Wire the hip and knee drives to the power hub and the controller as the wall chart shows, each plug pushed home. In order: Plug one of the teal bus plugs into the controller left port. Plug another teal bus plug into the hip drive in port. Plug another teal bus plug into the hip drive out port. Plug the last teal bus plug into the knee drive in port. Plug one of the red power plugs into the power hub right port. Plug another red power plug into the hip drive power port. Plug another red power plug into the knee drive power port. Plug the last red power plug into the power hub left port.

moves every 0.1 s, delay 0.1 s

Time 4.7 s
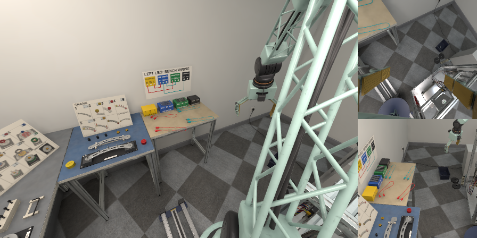C536 R623617423523595519594483470176e570457326

hold
B503500500
B513500500
B526500500
B539500500
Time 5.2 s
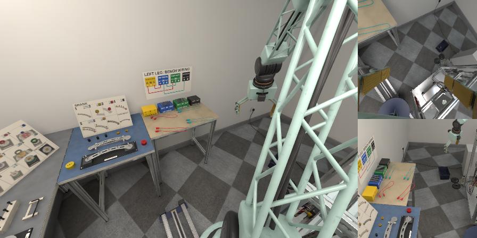C536 R623617423523595519594483470176e570457325

B549500500
B557500501
B561500501
B563500500
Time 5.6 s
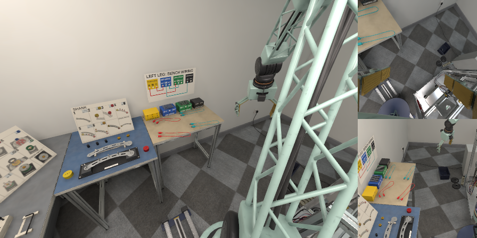C536 R623617423523595519594483470176e571457323

B562500500
B558500500
B551500501
B541500500
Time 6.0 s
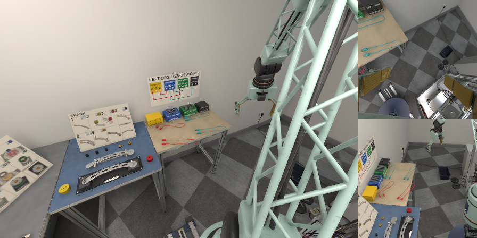C536 R623617422523595518594483470176e571457324

B530500500
B517500500
hold
hold
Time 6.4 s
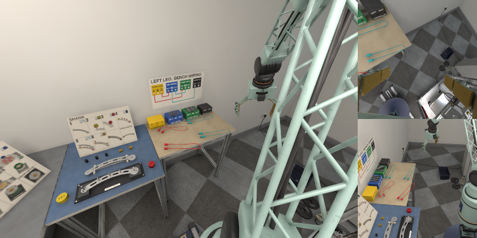C536 R623617422524596518594483470176e570457326

hold
hold
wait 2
R500501500
R500505500e500505500
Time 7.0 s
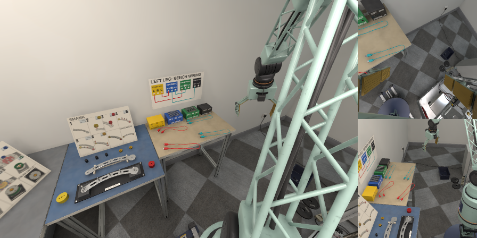C536 R623617423523595519594483470176e570457326

R500511500e500511500
R500517500e500518500
R500522500e500521501
R500527500e501523503
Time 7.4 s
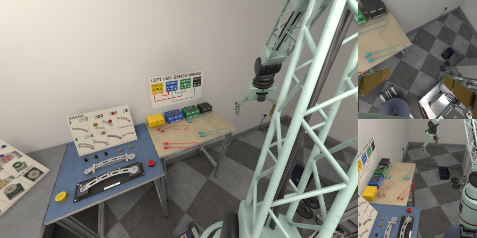C536 R623617423523595519594483470176e570457326

R500527500e501523503
R500523500e500522501
R500520500e500521499
R500519500e499521499
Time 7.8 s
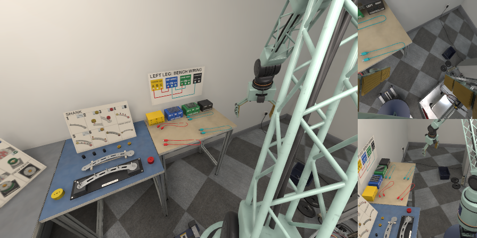C536 R623619422523596519594483470176e570458327

R500521500e500521499
R500522500e500522500
R500523500e500522500
R500522500e500522500
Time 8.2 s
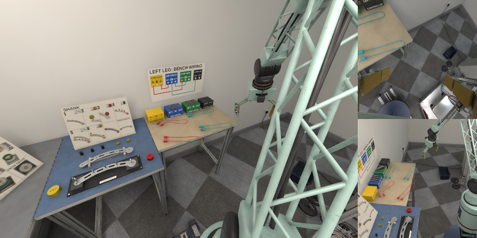C536 R623619423523595519594483470176e570457327

R500521499e500521500
R500519500e499520499
R500520500e500521500
R500521500e500521500
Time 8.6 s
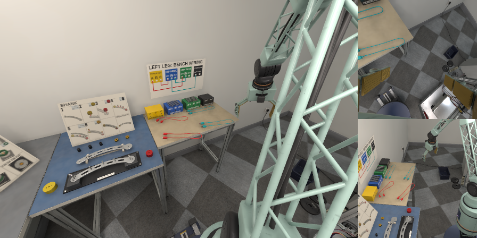C536 R623619422523595519594483470176e570457327

R500522500e500521500
R500521500e500521500
R500518500e499520498
R500515500e498519496
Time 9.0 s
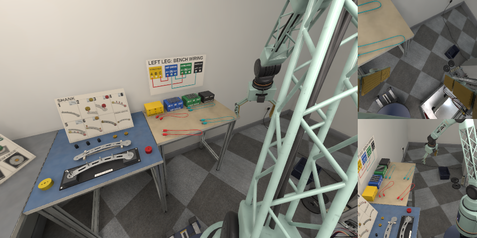C536 R623619423523595519594483470176e570457327

R500509500e498514496
hold
hold
hold
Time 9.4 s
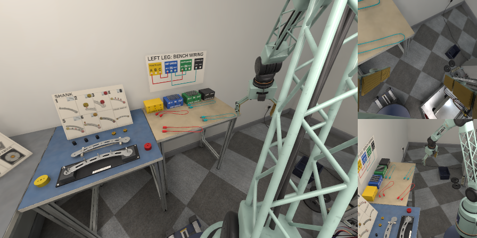C536 R623617423523595519594483470176e570457326

hold
hold
R492501507499505503460
R483502516497511507460
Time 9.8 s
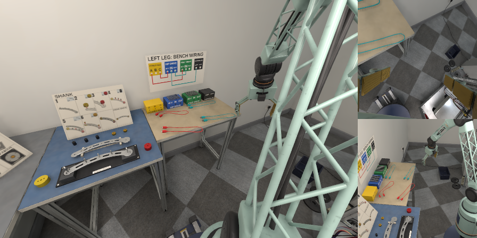C536 R623617423523595519594483470176e570457326

R472503527495517511460
R464504533494521515460
R458505538492523518460
R456505540491524521460
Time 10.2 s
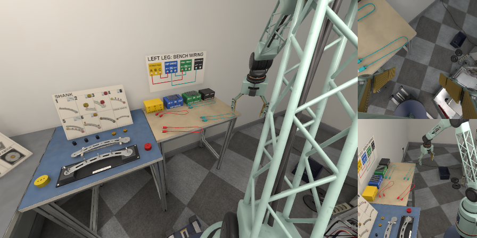C536 R613618432513599509587493450143e570461336

R455504541491523523460
R455503540491522524460
R454503540490520525460
R454504541489520526460
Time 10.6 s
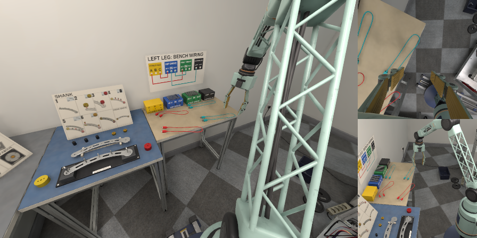C536 R597619446490599497568504427096e574474356

R454508540488519527460
R455514537488517527470
R460525529488516523500
R466533521489515517500
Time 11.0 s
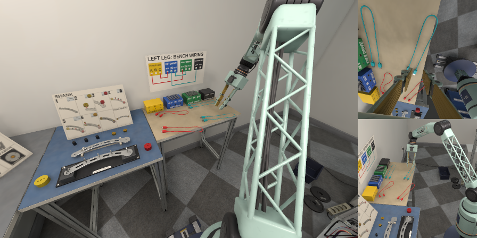C536 R576621463454588486541507409032e581493376

R477532510493512510500
R488526503497508505500
R496514499
R499506499500502501500
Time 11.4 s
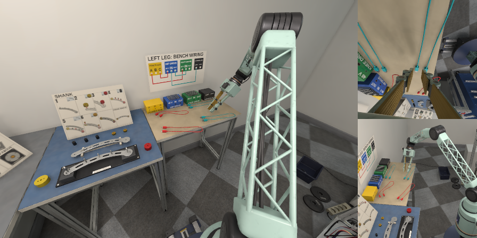C536 R566633469440578484525499403031e585507386

R500500499
hold
R499501500
R492506499
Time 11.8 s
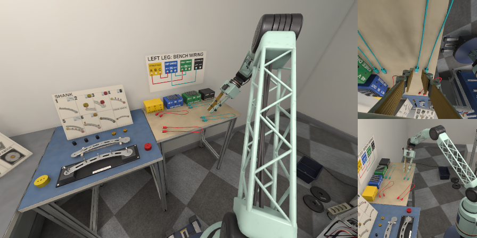C536 R565635468439578485524500403031e585507386

R485513497
R479520496
R478523495
R482520496
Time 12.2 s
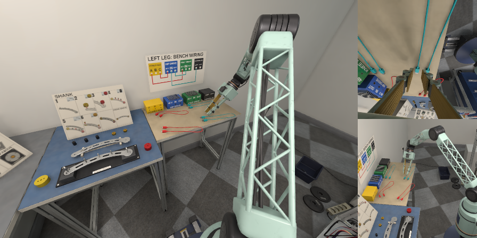C536 R560640467439578485524500403031e583507388

R488514497
R494506499
hold
hold
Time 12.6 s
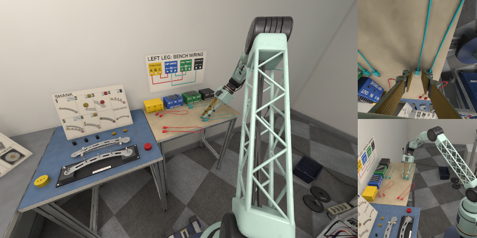C536 R554646466439578485524500403031e580509389

R500500500501500500469
hold
hold
hold
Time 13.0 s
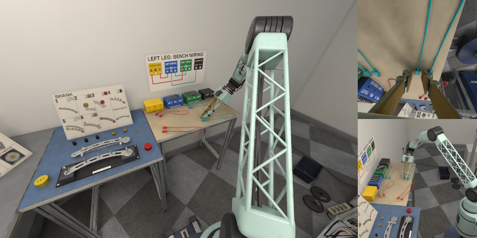C536 R554646466439578485524500403028e580508389

hold
hold
hold
hold
R500490500500505500500
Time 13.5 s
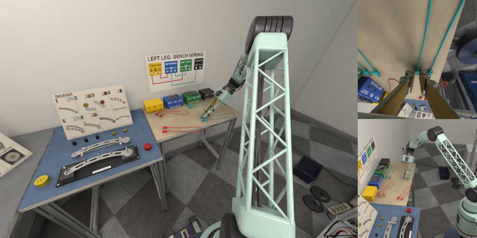C536 R554646466439578485524500403016e580508389

R501479502500510500500
R506469509500517500500
R510469520500523500500
R517475532500526501500
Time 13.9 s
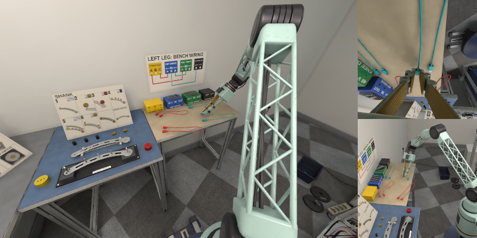C536 R556637469437578496506500400016e581502384

R521484542501527501500
R524493548501527501500
R525497549502527501500
R526500549502528500500
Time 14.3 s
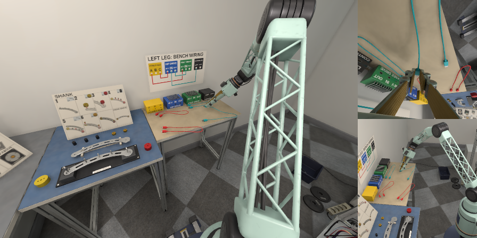C536 R564631486439577517470498404016e584498380

R525502548503529499500
R524504548503529499500
R524506548503529498500
R521509548502529498500
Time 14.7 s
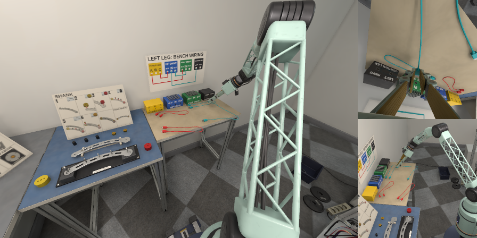C536 R574632505449577539437498422016e585500381

R516510547502528498500
R508510541503524498500
R500511534503519498500
R495510524502513498500
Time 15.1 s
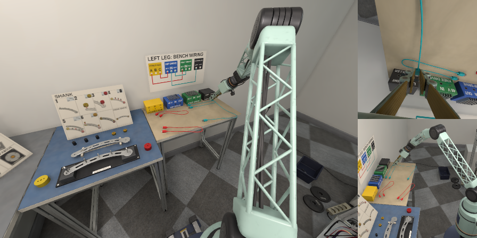C536 R579636523465577554415498448016e582503384

R493508517501509499500
R495504509
R498502504501502499500
hold
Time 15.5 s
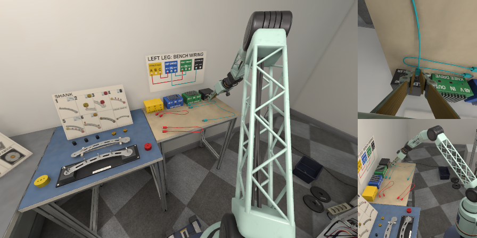C536 R578639529472577558410500457016e577505387

hold
hold
hold
R498500503
R497499506
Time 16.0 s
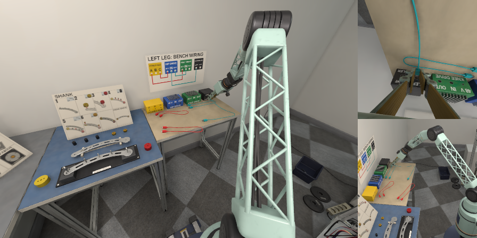C536 R578639529473577558409500458016e576505387

R496500508
R496499508
R497500508
R497500507
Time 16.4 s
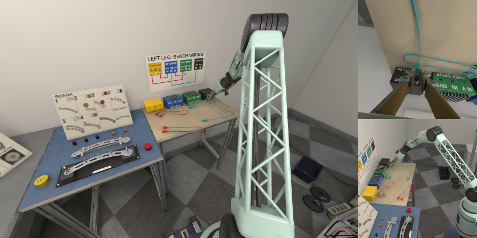C536 R576639532473577558410500457016e576506389

R497500507
R497500507
R497500508501500500500
R496500508
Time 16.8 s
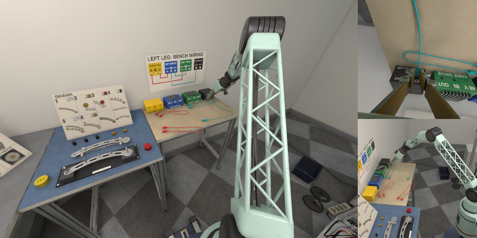C536 R575639535473577558410500457016e575508390

R496500508
R495500509
R496500509
hold
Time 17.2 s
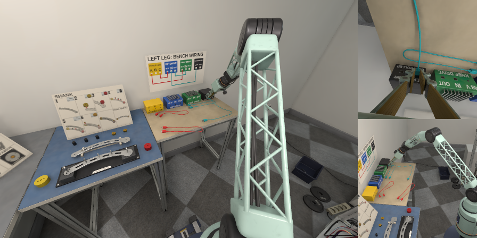C536 R574639537473578557410500457016e574509392

hold
R498500504501500501515
R499500503
R499501500
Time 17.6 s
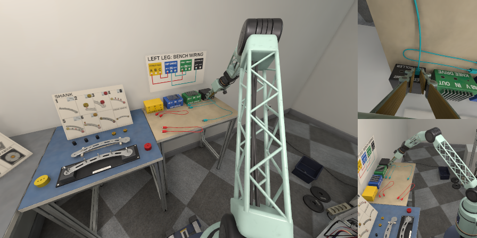C536 R574638537473577557410500457022e574510392

R500500498
R503494491500496500500
R507487483500491500500
R509479470499484499500
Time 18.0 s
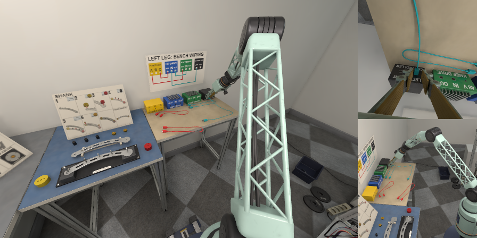C536 R575637534471577557411500454031e575509390

R507477459497479499500
R502480449496476499500
R497484444496475499500
R492488442496474499500
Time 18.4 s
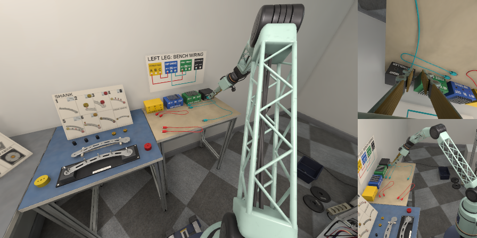C536 R577629517459579546427502432031e581501383

R490489441496474498500
R490493442496473498500
R489495442495473498500
R491498443495473498500
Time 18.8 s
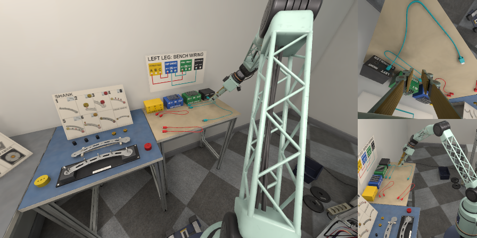C536 R573625496450581531451503413031e583494376

R489499441496472498500
R490502443496472497500
R490505445496472497500
R488511453497473497500
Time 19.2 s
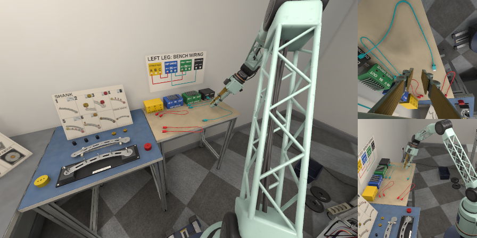C536 R569625471447584508489503401031e582489371

R487519461497474497500
R488522477497479497500
R491520489497486498500
R495512497497493499500
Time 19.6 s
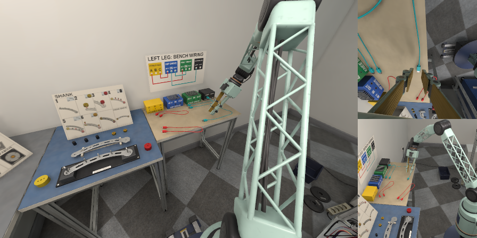C536 R564632457451587492520502402031e578489372

hold
hold
hold
hold
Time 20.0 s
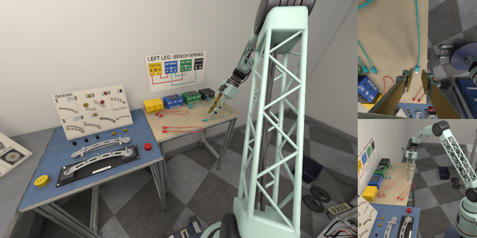C536 R563634457452587488524500403031e577492375

hold
R495508498
R491516497
R487523497
R487523497
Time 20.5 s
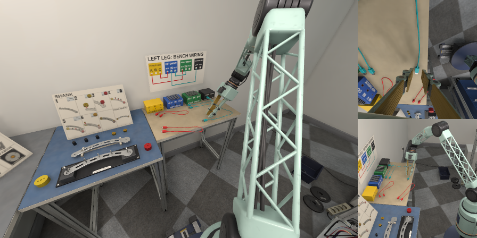C536 R561638456451587488524500403031e577492376

R489520498501500500500
R492514498
R496507499
hold
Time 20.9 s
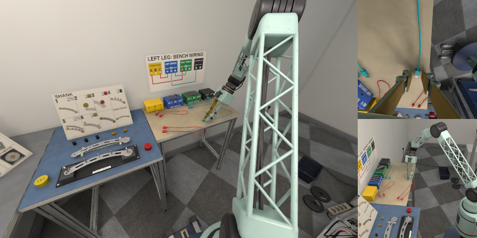C536 R557645455451586488524500403031e575495379

hold
R500500500500500500469
hold
hold
hold
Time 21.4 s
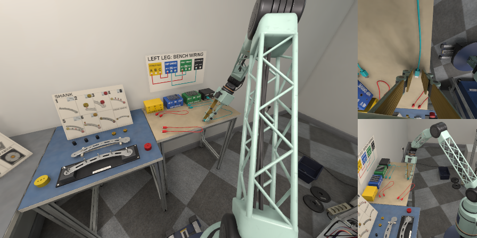C536 R557646455451587488524500403029e575495379

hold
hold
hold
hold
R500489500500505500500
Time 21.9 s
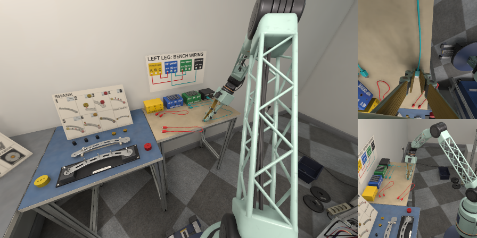C536 R557646455451587488524500403016e575495379

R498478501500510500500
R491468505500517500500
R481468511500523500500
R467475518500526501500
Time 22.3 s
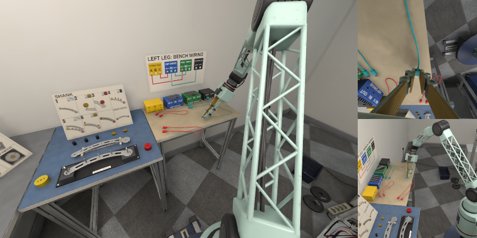C536 R554637457450586496506500400017e574489374

R458484523501526501500
R452493526501526501500
R452496526501526501500
R452499526502527500500
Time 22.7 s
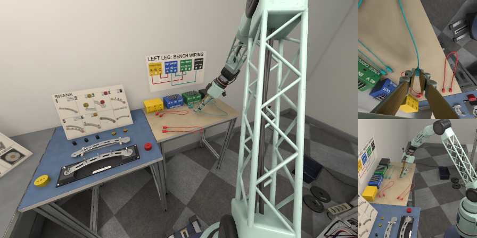C536 R537631466452586514470499405016e564481367

R452501527502528500500
R452503526502528500500
R453506526502527500500
R455509528503527500500
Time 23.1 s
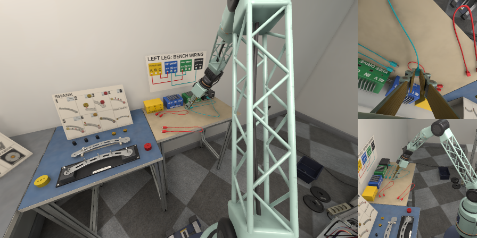C536 R517632477460586531436499423016e550477365

R458510529503526500500
R466512528502522500500
R476511526502517500500
R485508522502512500500
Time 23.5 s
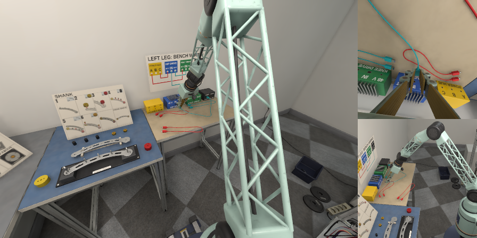C536 R503635487472586543416499446016e535480367

R491507517502508500500
R495504510
hold
hold
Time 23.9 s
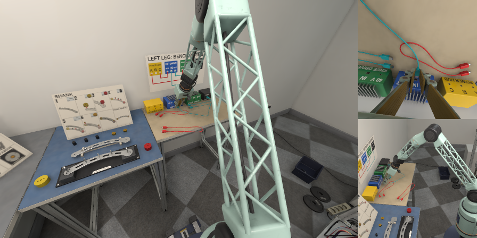C536 R499639494478585547410500457016e529483371

hold
hold
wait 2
R501501500
hold
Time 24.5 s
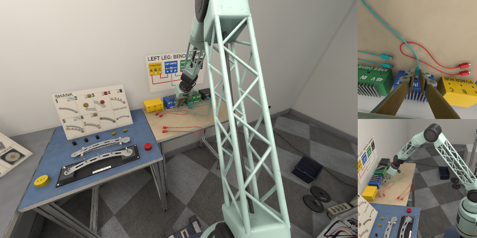C536 R499638494478585547410500457016e529483371

hold
hold
R499500502499501500500
R497500505
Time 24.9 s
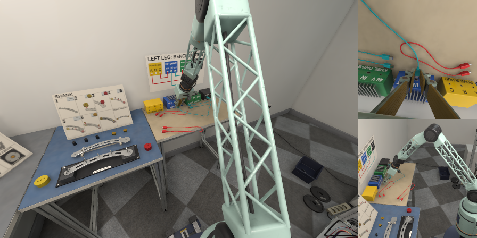C536 R499639494478585547410500457016e529483371

R497500507
R497500507
R496500506
R496500507
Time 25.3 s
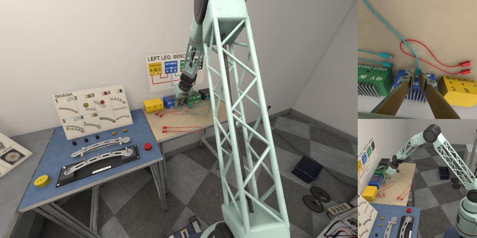C536 R498638496478586547409500458016e528485372

R497500507
R497499508
R495499510
R495499509
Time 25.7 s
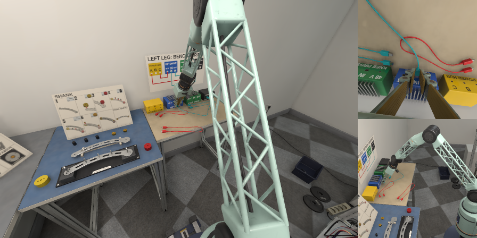C536 R497639498478586546409500458016e528486374

R495499510
R494500511
hold
hold
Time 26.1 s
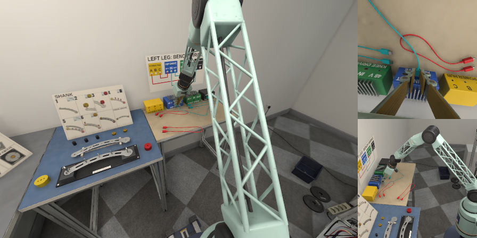C536 R496638500479587545410500457016e527487375

R496501508
hold
R497501506501500501515
R497501505
